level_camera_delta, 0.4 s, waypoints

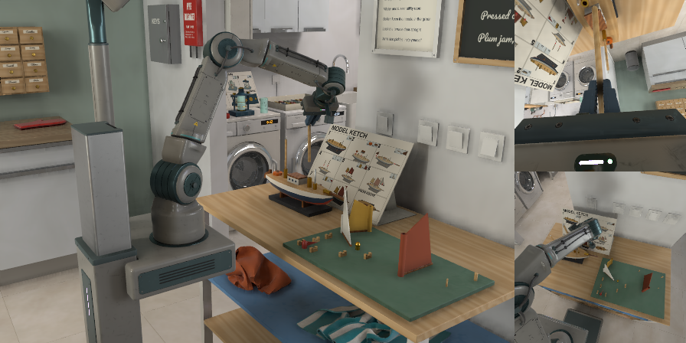R 179 338 1759, -23 68 70, -96 -2 -29, 9. Camera 671, 0 28 96, 100 0 0

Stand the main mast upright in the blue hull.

R500556532512503504491
